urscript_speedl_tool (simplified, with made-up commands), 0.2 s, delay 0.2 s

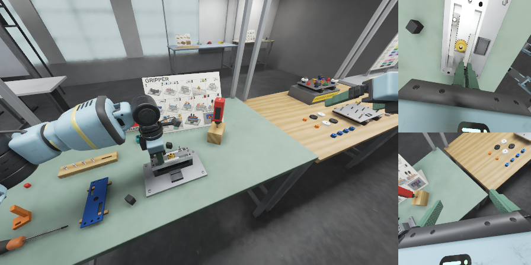R 423 173 326, 10 70 71, 99 0 -15, 110. L -143 396 315, 2 100 -2, 37 -3 -93, 6. Base. Head 0 40. Camera 488, 0 64 76, 100 0 0

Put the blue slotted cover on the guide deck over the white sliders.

right: speedl(in_tool([0.000, 0.000, 0.000, 0.00, 0.00, 0.00]), a=5)
right: rq_move(0)
left: speedl(in_tool([0.001, 0.000, -0.002, 0.00, 0.00, 0.00]), a=5)
left: rq_move(207)
set_base([0.000, 0.000, 0.00])
set_head([0.00, 0.00])
